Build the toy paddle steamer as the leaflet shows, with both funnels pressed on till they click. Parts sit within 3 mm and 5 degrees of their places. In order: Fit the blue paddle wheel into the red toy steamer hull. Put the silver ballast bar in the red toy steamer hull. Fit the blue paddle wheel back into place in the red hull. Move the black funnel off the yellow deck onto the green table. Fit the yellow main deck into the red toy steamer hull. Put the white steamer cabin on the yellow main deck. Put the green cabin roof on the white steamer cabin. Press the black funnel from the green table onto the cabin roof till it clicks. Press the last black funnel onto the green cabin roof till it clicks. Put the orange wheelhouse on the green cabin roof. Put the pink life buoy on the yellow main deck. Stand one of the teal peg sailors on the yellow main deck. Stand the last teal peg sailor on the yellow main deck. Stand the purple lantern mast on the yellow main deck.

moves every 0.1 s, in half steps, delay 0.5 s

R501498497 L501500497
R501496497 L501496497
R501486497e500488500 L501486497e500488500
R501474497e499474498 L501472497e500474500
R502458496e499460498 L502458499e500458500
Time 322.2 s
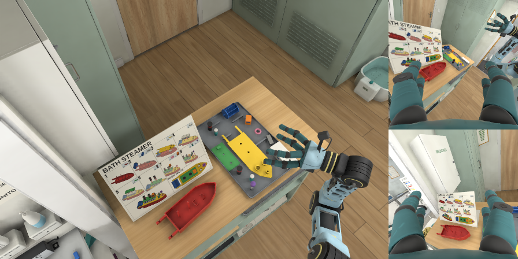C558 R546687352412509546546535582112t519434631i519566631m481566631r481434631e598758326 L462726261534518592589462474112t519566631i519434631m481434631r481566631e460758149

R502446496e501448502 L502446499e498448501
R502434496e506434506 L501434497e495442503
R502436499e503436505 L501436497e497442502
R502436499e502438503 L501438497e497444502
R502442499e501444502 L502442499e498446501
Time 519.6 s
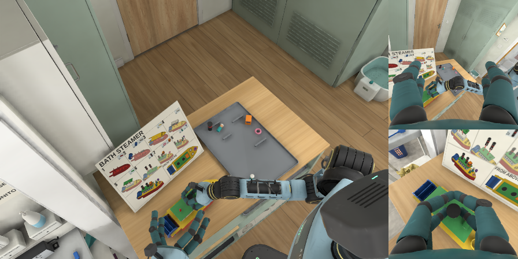C558 R474774342427568510513500599000t519497629i519506630m481516631r481485631e590745337 L477683297520518596592462488112t519566631i519434631m481434631r481566631e492716186

Rt500481502i500516501m500506500r500493500
Rt500481502i500519502m500509500r500490500
Rm500509500r500489501
Ri500509501m500506500r500494500
Rm500501500r500498500
R503496501
R503484501r500501500
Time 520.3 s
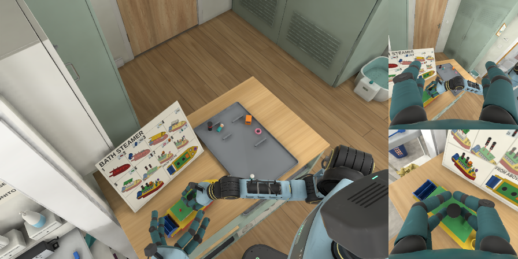C558 R474775342427568510513500599010t519485630i519511629m481519631r481482630e590745337 L477683297520518596592462488112t519566631i519434631m481434631r481566631e492716186

R502468503
R503446510
R506432522500502500500
R515440556500508500500
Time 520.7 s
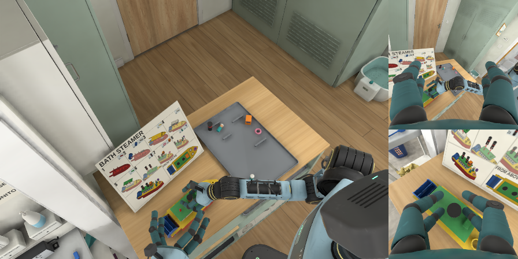C558 R474775342427568510513500599032t519476631i519524631m481526631r481475631e590745337 L477683297520518596592462488112t519566631i519434631m481434631r481566631e492716186

R522460588501512502500e508492539
R528482615501516502500
R531496627499518503500
R533506631499518503500
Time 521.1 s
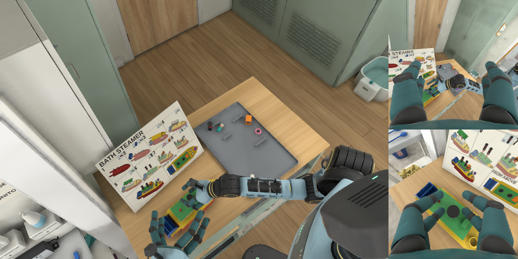C558 R474769343427568510513500599032t519475631i519524631m481525631r481475631e590745337 L477683297520518596592462488112t519566631i519434631m481434631r481566631e492716186

R532510629502520503500
R531512627502520503500e517486539
R531514627502520503500
R531514627501518502500
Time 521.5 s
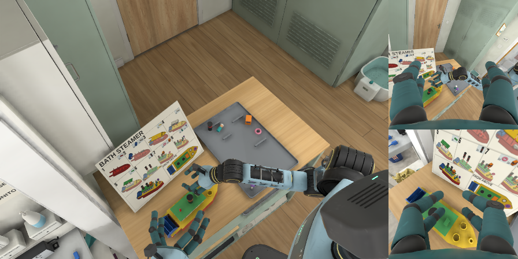C558 R477762358428568515520500598032t519475631i519524631m481525631r481476631e591744342 L477683297520518596592462488112t519566631i519434631m481434631r481566631e492716186

R532514629503518501500
R532514626503518501500
R532516626504520502500
R532518626502520503500
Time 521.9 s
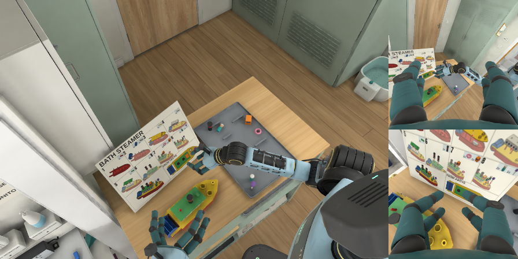C558 R482764380429566522530501595032t519475631i519524631m481525631r481476631e594742349 L477683297520518596592462488112t519566631i519434631m481434631r481566631e492716186

R532518626501520502500e489482538
R531522625501518502500e484480541
R531526623503518501500e479480540
R527530609503516501500e475482533
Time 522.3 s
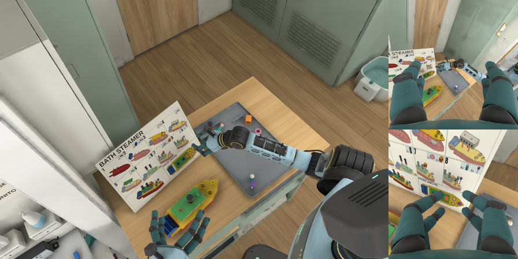C558 R487767401431566530540500592032t519475631i519524631m481525631r481476631e596739355 L477683297520518596592462488112t519566631i519434631m481434631r481566631e492715186

R524532592503514501500e474484526
R520534567503512501500e476488518
R514534545
R508526523
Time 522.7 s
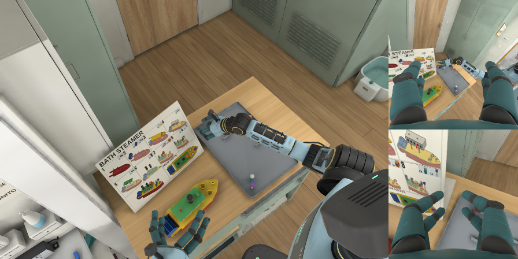C558 R492771423433565538550501587032t519475631i519524631m481525631r481476631e594736361 L477683297520518596592462488112t519566631i519434631m481434631r481566631e492716186

R503518510500502500500
hold
hold
hold
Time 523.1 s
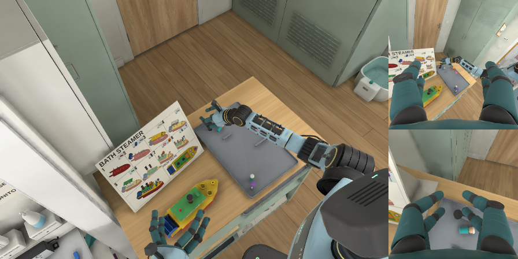C558 R496776439436564543556500583032t519475631i519524631m481525631r481476631e590733366 L477683297520518596592462488112t519566631i519434631m481434631r481566631e492715186

hold
R502508496
R504516495
R506530494
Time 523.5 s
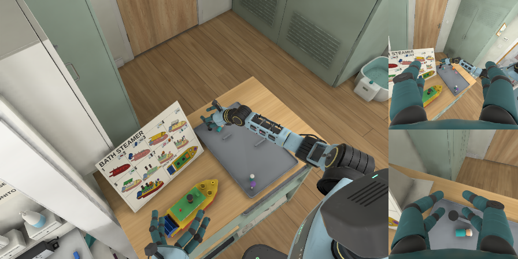C558 R496779441437563544557500582032t519475631i519524631m481525631r481476631e589733367 L477683297520518596592462488112t519566631i519434631m481434631r481566631e492715186

R504538495
R502544496
R503544498
R503540498
R503532498
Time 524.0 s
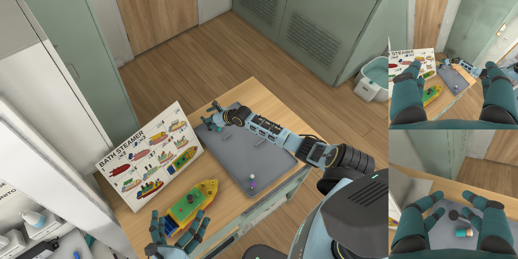C558 R496781441437564544557500582032t519475631i519524631m481525631r481476631e588733367 L477683297520518596592462488112t519566631i519434631m481434631r481566631e492715186

R502522499
R501514497
R501508497
hold
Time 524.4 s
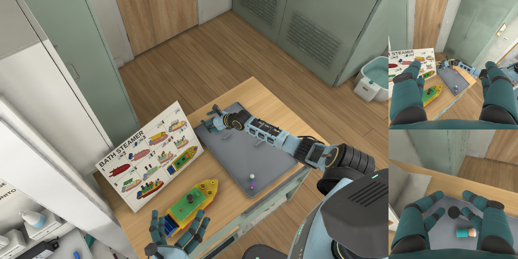C558 R497788441437564544557500582032t519475631i519524631m481525631r481476631e587733366 L477683297520518596592462488112t519566631i519434631m481434631r481566631e492715186

hold
hold
Rt500504500i500495500m500496500r500504500
hold
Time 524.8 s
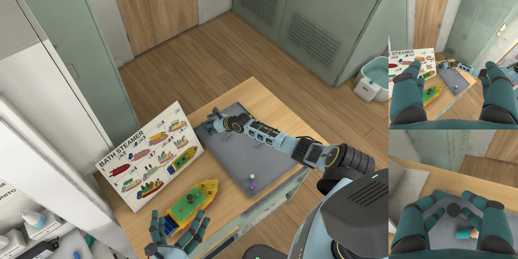C558 R497793441437564544557500582032t519475631i519524631m481525631r481476631e585733366 L477683297520518596592462488112t519566631i519434631m481434631r481566631e492715186

Rt500504500m500496500r500504500
Rt500504500i500496500m500496500r500504500
Rt500504500i500496500m500496500r500504500
Rt500504500i500496500m500496500r500504500
Rt500504500i500496500m500496500r500504500
